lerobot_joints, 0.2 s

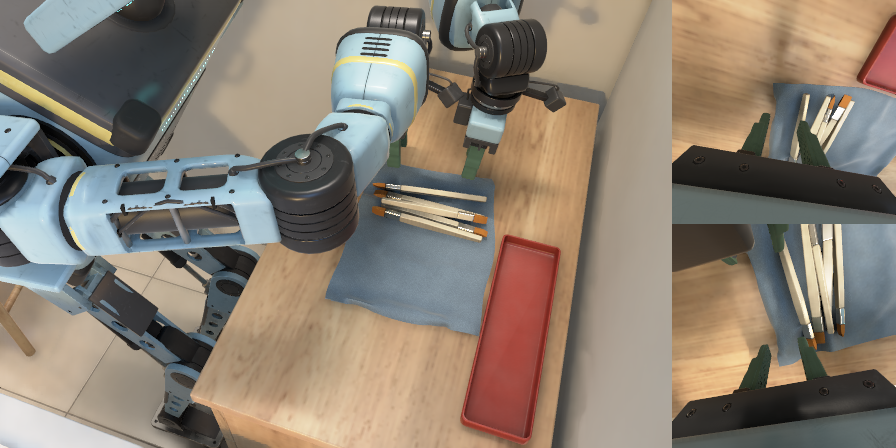R joints 127 -9 -93 82 92 -89 92, 436 130 56, 9 -4 -100, -1 -100 4, 38. L joints 124 28 -91 86 -82 91 57, 554 134 60, -7 -3 -100, -1 -100 3, 39. Torso joints 361. Base. Camera 538 -565 771, -17 58 -79, 96 27 -1
{"right_j1.pos": 126.7, "right_j2.pos": -9.0, "right_j3.pos": -92.9, "right_j4.pos": 82.5, "right_j5.pos": 91.7, "right_j6.pos": -89.2, "right_j7.pos": 91.7, "right_grip.pos": 35, "left_j1.pos": 124.2, "left_j2.pos": 28.4, "left_j3.pos": -91.5, "left_j4.pos": 86.1, "left_j5.pos": -82.4, "left_j6.pos": 91.1, "left_j7.pos": 57.2, "left_grip.pos": 35, "t1.pos": 361.0, "forward.pos": 0.0, "left.pos": 0.0, "turn_left.pos": 0.0}

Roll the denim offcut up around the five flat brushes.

{"right_j1.pos": 124.8, "right_j2.pos": -10.3, "right_j3.pos": -94.1, "right_j4.pos": 81.2, "right_j5.pos": 90.2, "right_j6.pos": -87.9, "right_j7.pos": 91.8, "right_grip.pos": 32, "left_j1.pos": 122.6, "left_j2.pos": 30.1, "left_j3.pos": -92.0, "left_j4.pos": 87.3, "left_j5.pos": -83.7, "left_j6.pos": 89.3, "left_j7.pos": 56.6, "left_grip.pos": 31, "t1.pos": 361.0, "forward.pos": 0.0, "left.pos": 0.0, "turn_left.pos": 0.0}
